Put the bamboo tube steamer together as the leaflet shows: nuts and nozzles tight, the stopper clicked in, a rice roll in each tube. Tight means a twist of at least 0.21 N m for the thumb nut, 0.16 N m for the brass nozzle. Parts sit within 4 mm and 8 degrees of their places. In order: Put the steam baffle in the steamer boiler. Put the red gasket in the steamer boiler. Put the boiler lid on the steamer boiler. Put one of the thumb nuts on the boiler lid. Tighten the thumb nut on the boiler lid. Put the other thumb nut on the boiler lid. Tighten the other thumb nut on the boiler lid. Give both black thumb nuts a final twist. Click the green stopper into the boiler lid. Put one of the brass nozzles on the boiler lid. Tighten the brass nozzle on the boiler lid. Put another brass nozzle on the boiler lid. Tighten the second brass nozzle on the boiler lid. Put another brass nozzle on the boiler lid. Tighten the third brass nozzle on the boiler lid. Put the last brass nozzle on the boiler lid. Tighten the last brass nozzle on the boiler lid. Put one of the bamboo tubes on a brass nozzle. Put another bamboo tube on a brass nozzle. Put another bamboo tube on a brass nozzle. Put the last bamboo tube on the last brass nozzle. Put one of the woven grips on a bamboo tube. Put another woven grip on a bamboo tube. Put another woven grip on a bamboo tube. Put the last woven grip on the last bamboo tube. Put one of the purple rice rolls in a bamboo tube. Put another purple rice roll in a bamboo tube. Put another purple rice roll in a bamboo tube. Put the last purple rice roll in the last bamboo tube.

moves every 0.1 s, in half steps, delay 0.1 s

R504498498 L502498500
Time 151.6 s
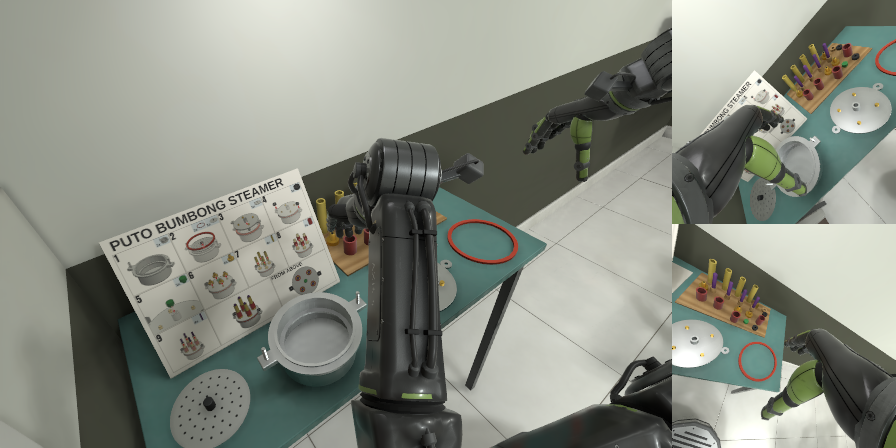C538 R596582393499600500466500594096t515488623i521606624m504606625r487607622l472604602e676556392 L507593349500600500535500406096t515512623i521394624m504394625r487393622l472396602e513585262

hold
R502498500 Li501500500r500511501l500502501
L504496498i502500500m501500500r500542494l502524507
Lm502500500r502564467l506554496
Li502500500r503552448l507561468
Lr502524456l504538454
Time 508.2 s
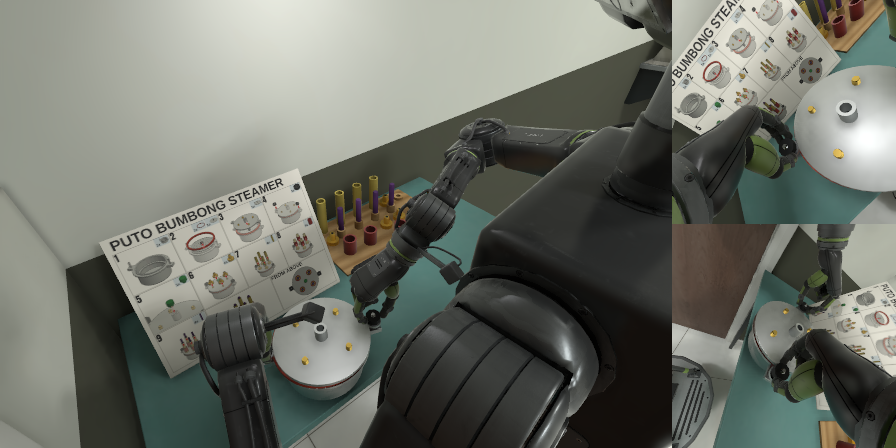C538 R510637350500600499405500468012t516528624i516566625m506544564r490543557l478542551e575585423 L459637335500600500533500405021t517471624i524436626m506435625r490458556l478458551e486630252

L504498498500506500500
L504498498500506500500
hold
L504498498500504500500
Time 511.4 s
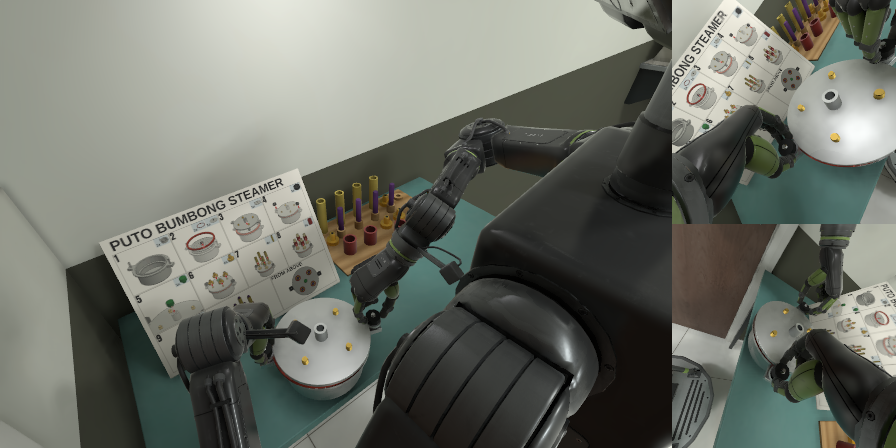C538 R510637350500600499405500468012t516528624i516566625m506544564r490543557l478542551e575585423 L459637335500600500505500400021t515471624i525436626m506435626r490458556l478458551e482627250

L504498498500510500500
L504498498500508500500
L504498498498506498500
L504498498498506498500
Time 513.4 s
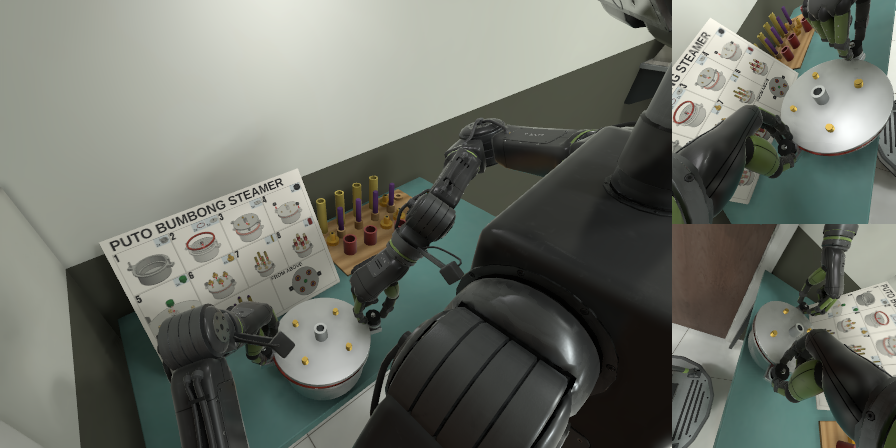C538 R510637350500600499405500468012t516528624i516566625m506545564r490543557l478542551e576585423 L459637335500600500484500401020t516471624i525437625m506434626r490458556l478458551e478625251

L500498500500506500500
L500498500500506500500
hold
L502498498500504500500
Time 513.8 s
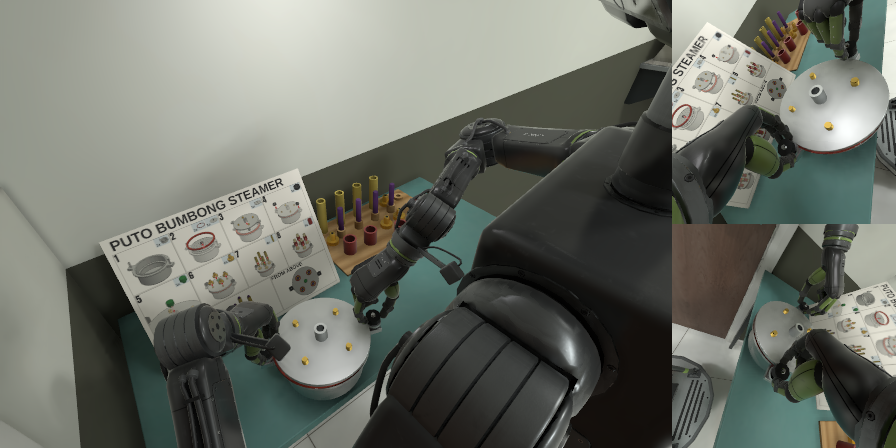C538 R510637350500600499405500468012t516528624i516567625m506545564r490543557l478542551e576585423 L459637334500600500480500402020t516471624i524437625m506434625r490458556l478458551e478624251

L502498498500504502500
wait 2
Rt501509498i501492498 L500498500t493477491
R502500500m500500499r500500499
Rt501510498i501491498
R502500500
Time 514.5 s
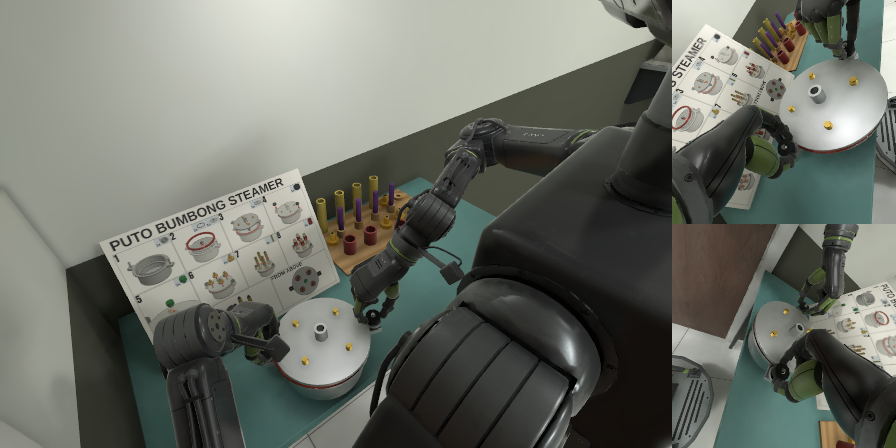C538 R510637350500600499405500468012t516529624i516566625m506545563r490543556l478542551e576585423 L459637334500600500479500402020t516471624i524437625m506434625r490458556l478458551e477624251

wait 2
Rt501513496i501487496 L500498500500502500500t495488497i499506499m500507498
Rt501515495i501485495 Lt500499500i500501500m500501500
Rt502518495i502483495m500501500 Lt500502500i500498500m500498500
Rt502520494i503481494 Lt499504500i500496500m500496500
Rt502522493i503479493 Lt498508499i500491499m500492499r500501502l500501501
Lt498508500i499490500m500492500r501503503l501503503
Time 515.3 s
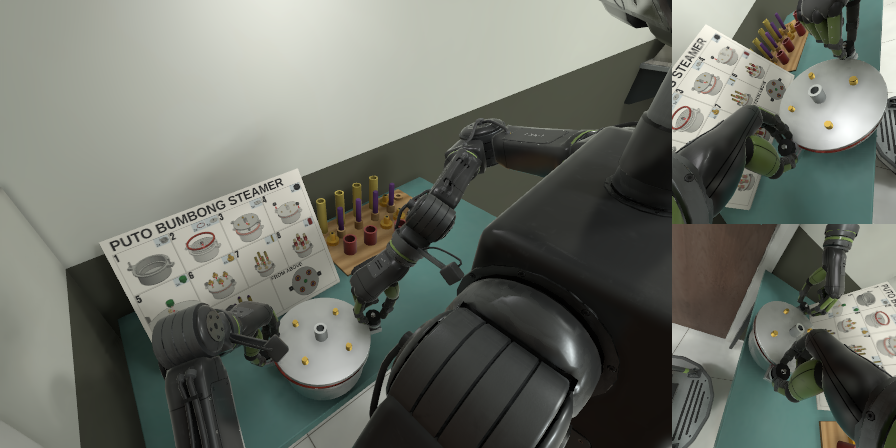C538 R510637350500600499405500468011t515529624i516565625m506545563r490543556l478542551e576585423 L459637334500600500479500402026t517474624i525434626m506432626r490458556l478458551e477624251

Ri503480493 Lt499504500i499493500m500496500r500502506l500501503
L504496500i499499500m501500500r500501504l501501505
L504496500500486500500m500502500r500500503l501501504
L504498500500458500500r500500502l501501504
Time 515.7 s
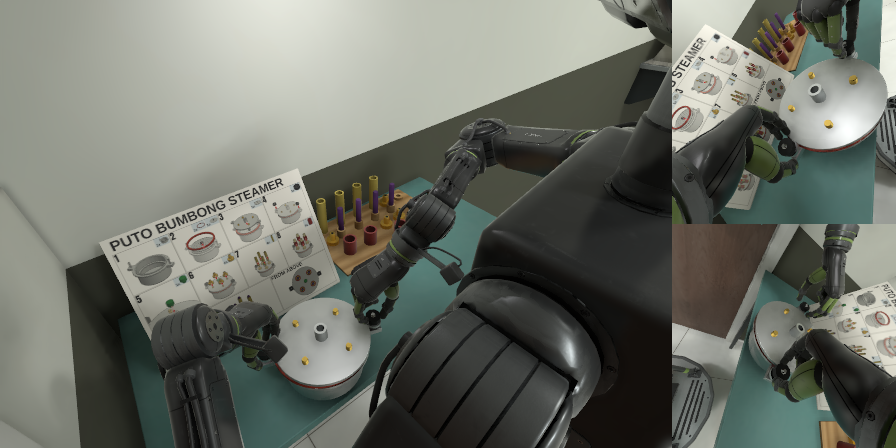C538 R510637350500600499405500468011t515529624i516565625m506545563r490543556l478542551e576585423 L459637334500600500478500402040t515480624i524425625m506425626r490460561l478460555e477624251

L504498500500436500500r500500502
L502498500500426500500r500500502l500500502e544532508
L502498500500430500500r500500502
L502498500500444500500r500500502
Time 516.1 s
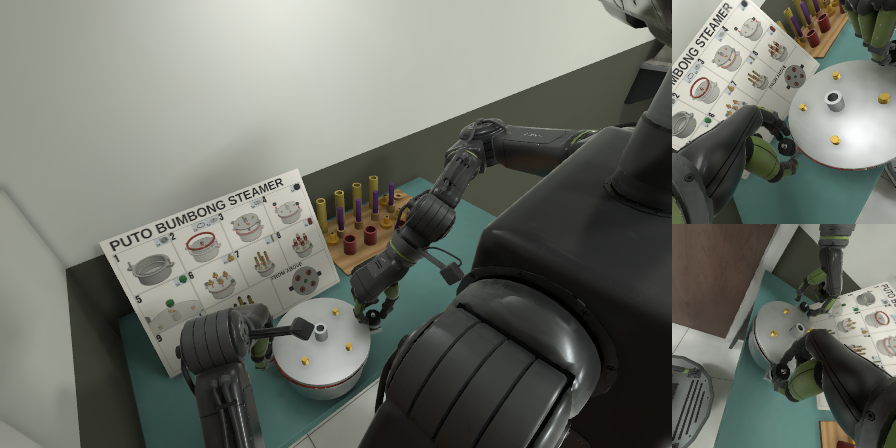C538 R510637350500600499405500468011t516529624i516565625m506545563r490543556l478542551e576585423 L459637334500600500520500402038t515480624i524427625m506427626r490460564l479461559e484628251

L502498500500464502500
L504498502
hold
hold
